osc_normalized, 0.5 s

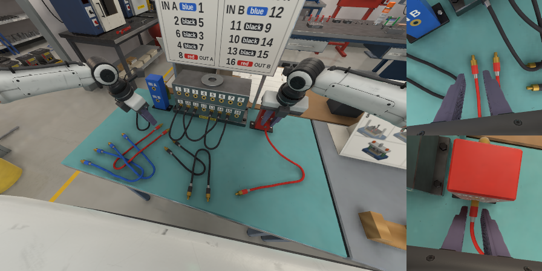R 585 -187 938, 29 -3 -96, -10 -99 0, 25. L 524 320 924, 24 -13 -96, -46 -89 0, 33. Base. Head 10 52. Camera 144 13 1358, 61 11 -79, 17 -98 0

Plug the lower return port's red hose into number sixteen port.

[-0.219, 0.048, 0.134, 0.000, -0.010, 0.344, 0.61, 0.000, 0.000, 0.000, 0.000, 0.000, 0.000, 0.49, 0.000, 0.000, 0.000, 0.000, 0.000]
